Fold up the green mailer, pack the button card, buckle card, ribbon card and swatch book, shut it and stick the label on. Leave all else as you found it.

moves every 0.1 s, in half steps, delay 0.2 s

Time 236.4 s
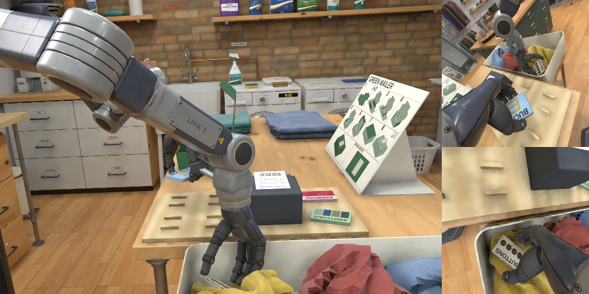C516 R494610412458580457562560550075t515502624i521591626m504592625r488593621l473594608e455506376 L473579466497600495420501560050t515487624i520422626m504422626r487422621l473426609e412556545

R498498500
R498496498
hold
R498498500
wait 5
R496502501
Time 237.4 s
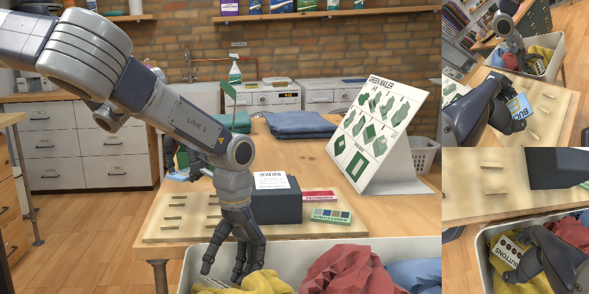C516 R494610412458580457563560550075t515502624i521591626m504592625r488593621l473594608e455506376 L473579466497600495420501560050t515487624i520422626m504422626r487422621l473426609e412556545

R496506499
R496508499
R496508499
R493508497
R493508497
R493508497
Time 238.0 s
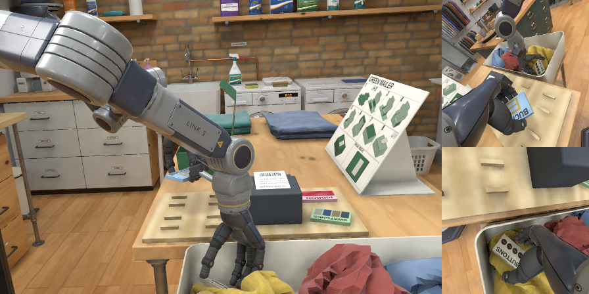C516 R493611411458580457563560550075t515502624i521591626m504592625r488593621l473594608e455507376 L473579466497600495420501560050t515487624i520422626m504422626r487422621l473426609e412556545

R493506495 Lt499482497i501510498r500501501
R495506495
R495506495
R495504497 Lr500503500
hold
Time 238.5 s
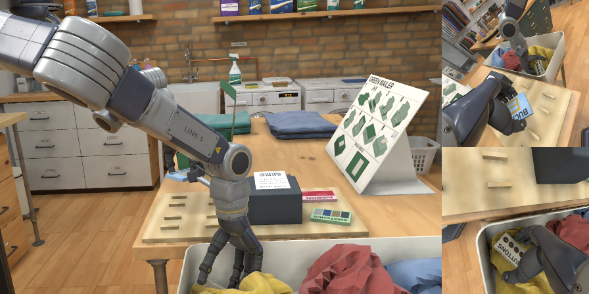C516 R492614410458580457563559551075t515502624i521591626m504592625r488593621l473594608e454508375 L473579466497600495420501560050t514487624i521423625m504422626r487421622l473426609e412556545

hold
hold
Lt501481498
hold
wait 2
R500500502496502501500
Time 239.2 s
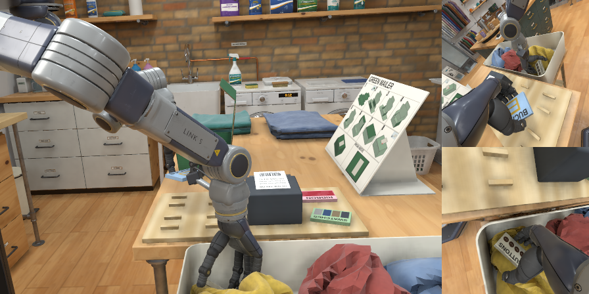C516 R492614410458580457563559551075t515502624i521591626m504592625r488593621l473594608e454509375 L473579466497600495420501560050t514487624i522423625m504422626r487421622l473426609e412556545

R503502504493508504500 Lt502481497m500505499r500503499
R503504505489510504500e511516524
R503506505487510505500
R503506504487510505500
R500504500488510502500
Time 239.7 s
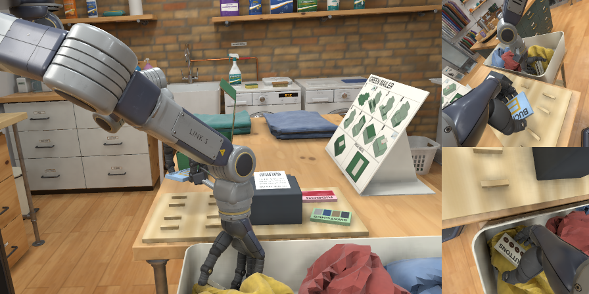C516 R493615410454576455564564543075t515502624i521591626m504592625r488593621l473594608e456510378 L473579466497600495420501560050t515487624i522422625m504422626r487422622l473426609e412556545

R496504499488510502500
R496504499486510503500m499500501
R496506499486510503500
R498506498488508502500
R498504498490506502500
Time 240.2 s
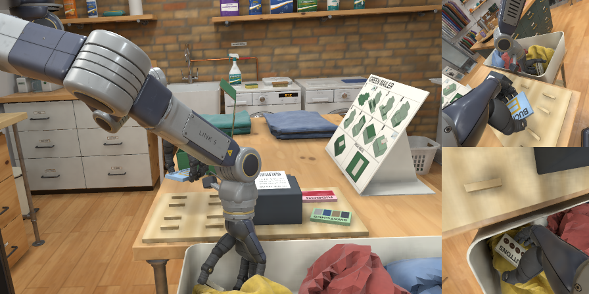C516 R493617410447569451565570528075t515502624i521591626m504592626r488593621l473594608e459512385 L473579466497600495420501560050t515487624i522422625m504422626r487422622l473426609e413556545

Ri501501500r499500501
hold
hold
Ri500501499m500500499
hold
